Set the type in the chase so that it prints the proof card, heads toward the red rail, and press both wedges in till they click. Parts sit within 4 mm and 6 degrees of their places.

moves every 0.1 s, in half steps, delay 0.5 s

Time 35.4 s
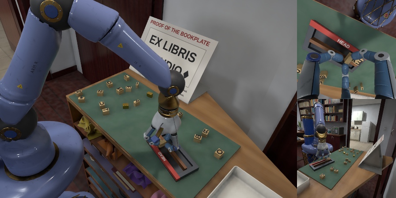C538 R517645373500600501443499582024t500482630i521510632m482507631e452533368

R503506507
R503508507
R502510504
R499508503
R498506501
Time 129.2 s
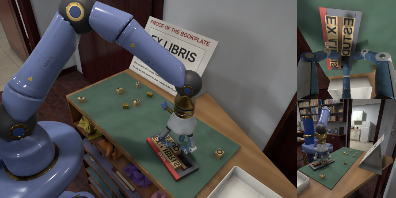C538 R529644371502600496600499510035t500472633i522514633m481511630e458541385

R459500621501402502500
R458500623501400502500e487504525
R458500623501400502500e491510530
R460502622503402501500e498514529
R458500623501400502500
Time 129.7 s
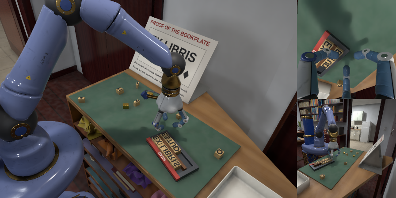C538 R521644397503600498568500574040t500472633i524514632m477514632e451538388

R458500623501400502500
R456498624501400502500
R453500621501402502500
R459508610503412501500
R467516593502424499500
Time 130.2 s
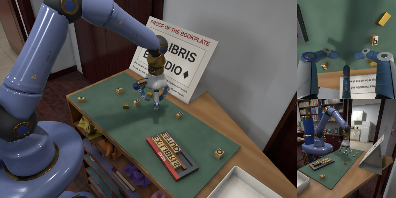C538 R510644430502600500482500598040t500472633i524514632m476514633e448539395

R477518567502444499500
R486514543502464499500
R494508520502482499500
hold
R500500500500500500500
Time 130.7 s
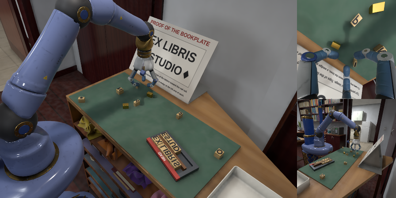C538 R498644462500600500412500547040t500472633i524514632m476514633e450548405

hold
hold
R501512497500498500500
R501526497
R502528499500498500500
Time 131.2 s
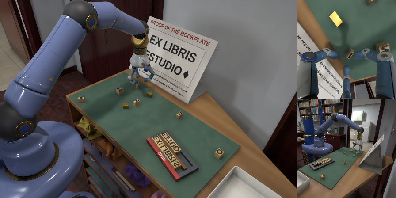C538 R494647473500600501402500518040t500472633i524514632m476514633e452553410

R500520500t500503500i498499500m502498500
R499510498t500506500i496497500m504497500
R499506498m504497500
Rt500504500i496497500m505497500
Rt500503500i496498500m505498500
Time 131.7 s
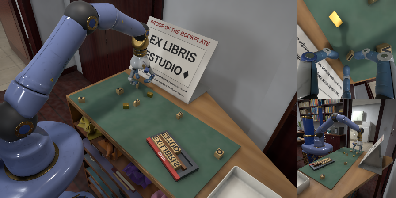C538 R494650473500600500401500517040t500472633i524514632m476514633e452554411

Ri496498500
Rt500503500i500501500m500500499
Rt500499499i497499498m504498498
Rt500501498i494497496m507497496
R500498500t500502497i492496495m509496495
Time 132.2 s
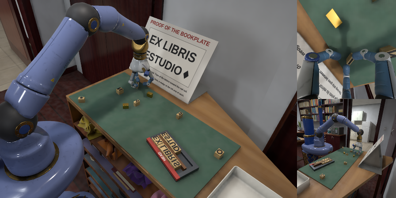C538 R494653473500600500401500517030t500477633i520511633m480511633e453555411

Rt500503498
R500492500
R500484500i491498496
R501472497
R501462488500502500500
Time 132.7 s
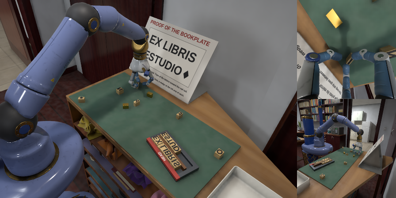C538 R494653473500600500401500517027t500479632i520510633m481509633e453555411

R509456470500508500500
R520456445501514502500e489462465
R532466418501520502500
R539482394500524500500
R545494378498528501500
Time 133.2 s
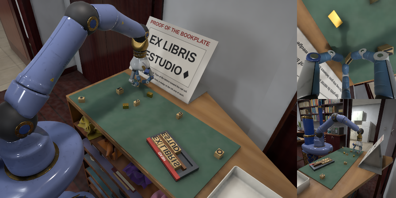C538 R494650473500600501401500517024t500482630i520508632m481507632e452554411

R547500373498530501500
R549502372498530501500
R549500372498530501500
R550498371498530501500
R548498374498530501500
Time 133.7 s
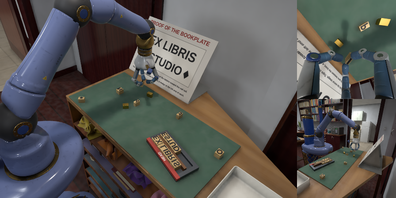C538 R501641456500600502405500531023t500482630i520508632m481507632e450544400

R545500373498530501500
R544500371498530501500
R546500371497530499500
R548500370497530499500e520506467
R545502378500528500500e525512472
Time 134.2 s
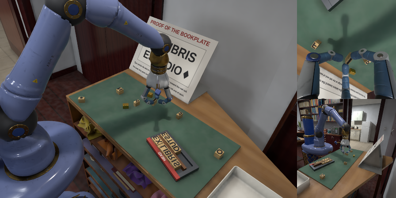C538 R514641421500600501417499556023t500482630i520508632m481507632e452537385

R540508391500526500500
R531514412498522501500
R523516438497516499500
R514512463499508498500
R506504484499504498500
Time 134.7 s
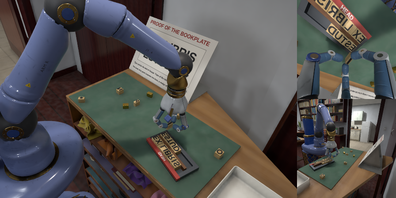C538 R526641387500600500435500576023t500482630i520508632m481507632e457537374

hold
hold
hold
R500508500500498500500
R498516501501496502500
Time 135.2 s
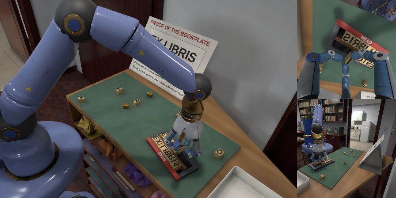C538 R534644366500600501449499586023t500482630i520508632m481507632e463540368

R498518501
R496514500
R492510501
R491506500
R494508501
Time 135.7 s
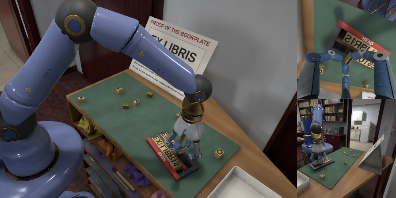C538 R534645366500600500450500586023t500482630i520508632m481507632e463541368

R496512500
R498514501
R499510503
R497506503
R497504503
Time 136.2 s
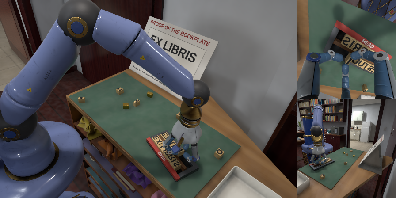C538 R532648366500600501449499586023t500482630i520508632m481507632e464541368

R499502503
hold
hold
hold
R500502500i493499497m509498496
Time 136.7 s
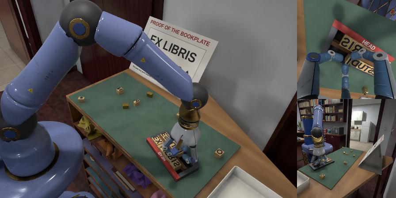C538 R532651366499600501449499586023t500482630i519508632m481507632e465542369

Rt500498501i495500498m506500497
Rt500494502i500503500m501503499
R500498500t500495503i501504501m499504500
R500486500t500492502i505507501m495507500
R500474500i506507501m494507500
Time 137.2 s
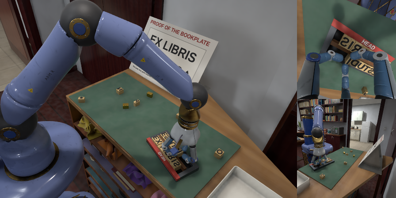C538 R532651367499600501449499586023t500482630i519507632m481507632e465542369

R506466499497498499500i504504500m496504500
R519466498497496497500i501501500
R543476503494494496500m500499500
R568488505493490494500
R595498507490486493500
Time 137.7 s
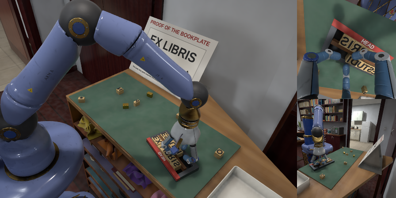C538 R532649367499600501449499586034t500475632i522512633m478512632e465542369

R608502507489484490500
R606510508489484490500
R595516507489484490500
R571518504492488491500
R546518501497492493500
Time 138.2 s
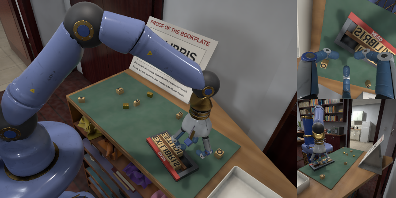C538 R543643367503600496443505582040t500472633i524514633m476514632e466543370

R522510499
R508504499
R503500501499500498500
R500500500
R500500500
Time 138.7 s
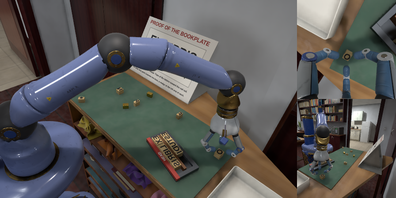C538 R567646369510599488434516574040t500472633i524514633m476514632e481561372

R500510500
R500522500
R501524502
R501520502t500503500i498498500m502499500
R500512500t500505500i496497500m504498500
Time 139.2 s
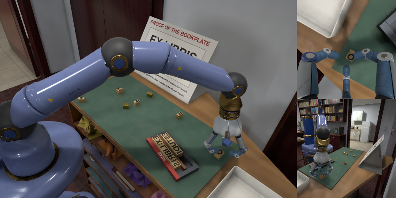C538 R569647369512599488434517573040t500472633i524514633m476514632e483564372

R499506498
Rt500504500i496498500m504498500
Rt500503500i496498500m504498500
Rt500503500i496498500m504498500
Rt500500499i499500500m500500501
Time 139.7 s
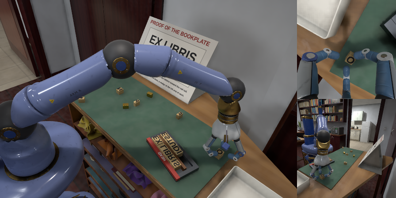C538 R569652369512599488434517573037t500474633i523513633m476513632e484565373

Ri497499498m503499498
Rt500501498i494497496m506497496
Rt500503498i492496495m508496495
R498496501
R498488501
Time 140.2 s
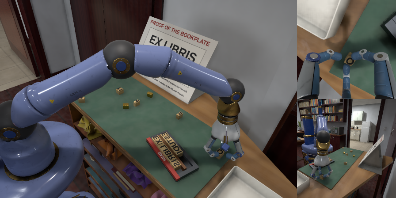C538 R569652369512599488434517573027t500479632i519511633m480511633e484565373

R498478501
R495466498
R485456496500502500500
R461452491500508500500
R437458486500512500500e449432509
R414474483500516500500
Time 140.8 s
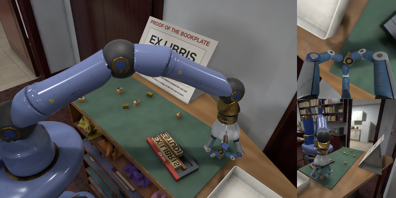C538 R569651369512599488434517573024t500481630i519508632m480509632e483565373

R401492482501518502500
R400506481499518503500
R414514483499516503500
R438516488499512503500
R459516492499508503500
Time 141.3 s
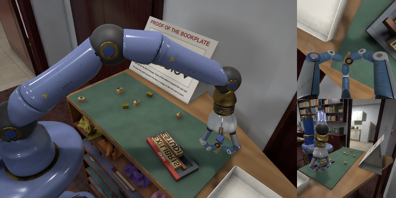C538 R561641367512598487437517576024t500482630i519508632m480508632e476554373

R481510495
R493504499501502502500
hold
hold
R500510500503504503500
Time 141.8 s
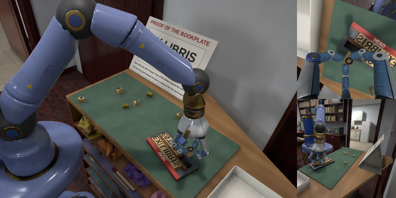C538 R538642362510598486449517584024t500482630i519508632m480508632e461540373

R500518500504506505500
R501520502
R497514503
R492508501
R488506499
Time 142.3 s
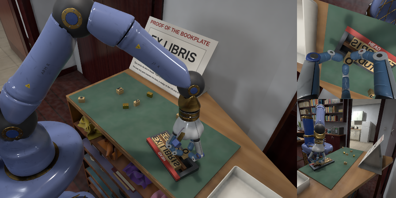C538 R536644362509599486451517585024t500482630i519508632m480508632e460539373

R491508500
R496512502
R498512501
R498510501m508499496
R499506503
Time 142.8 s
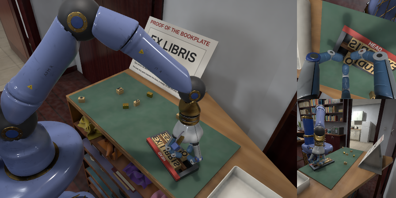C538 R535648362506599487453514587024t500482630i519508632m480508632e463541373

R499504503
hold
hold
hold
R500502500i493499497m508499497
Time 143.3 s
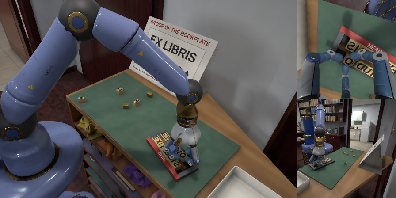C538 R534650362507599488453514587024t500482630i519507632m480508632e463541373

Rt500498501i496501498m505500498
Rt500495502i501504500m501503500
R498498501t500495502i502505501m499504500
R498486501t500492502i506507502m496506501
R498474501i507507502m495506500
R495466504502502499500i505504501m497503500
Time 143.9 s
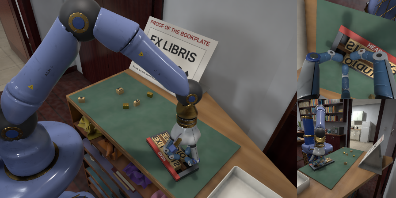C538 R534651363506599487453514587024t500482630i519507631m480507632e463541373

R483466512i501501500m499501500
R460478528501506502500
R438492547501508502500
R415500566503512501500
R398498577505514502500
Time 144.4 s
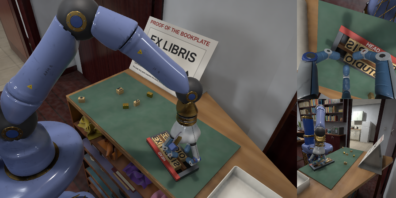C538 R534648363507599487453514587037t500473633i523513632m477513633e462540373

R392498582505514502500
R389500581503514503500
R388500579504514505500
R390500579504516505500
R391502580506516504500
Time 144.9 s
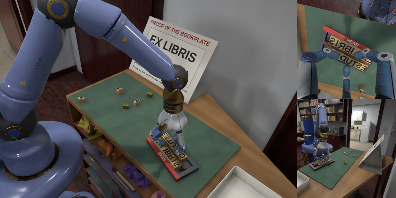C538 R521644372506599489458513590040t500472633i524514633m476514632e451534375

R390504583505514502500
R391498580505514502500
R389494581506514504500
R391496580506514504500
R389500581503514503500
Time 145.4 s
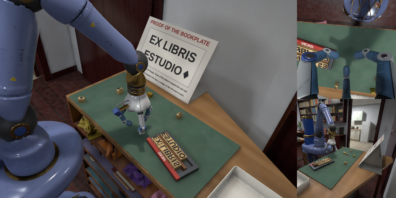C538 R492644394504600492471509595040t500472633i524514633m476514632e434526375

R387502580505516502500
R390502577506516504500
R402506571506512504500
R419512564505510502500
R440516548503508503500
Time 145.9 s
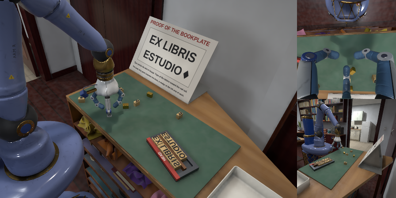C538 R463643415502600496483505598040t500472633i524514633m476514632e423524374

R457516532503506503500
R477512517e492504517
hold
hold
hold
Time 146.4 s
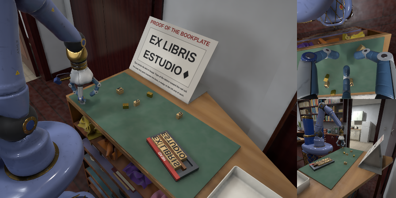C538 R436645434502600499496501600040t500472633i524514633m476514632e418525380

hold
hold
R503512501500498500500
R503524501500496500500
R503526501500496500500
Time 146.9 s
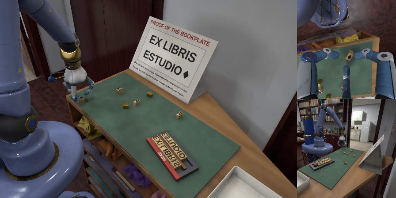C538 R430647439501600500498500600040t500472633i524514633m476514632e417526384

R502518499t500504500i498499500m502499500
R500512500t500506500i496497500m504498500
R500506500m504498500
R500502500t500504500i496498500m504497500
Ri496498500m504497500
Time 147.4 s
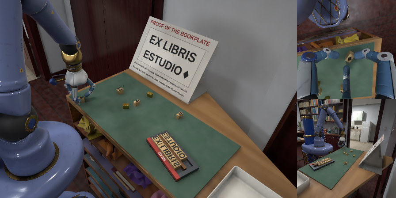C538 R431651439500600500496500600040t500472633i524514633m476514632e417526386

Rt500502500i496498500m504498500
Rt500499499i499500499m501500499
Rt500500498i496498497m504499497
Rt500502498i493497496m507497496
R500498500t500504498i492496496m508496496
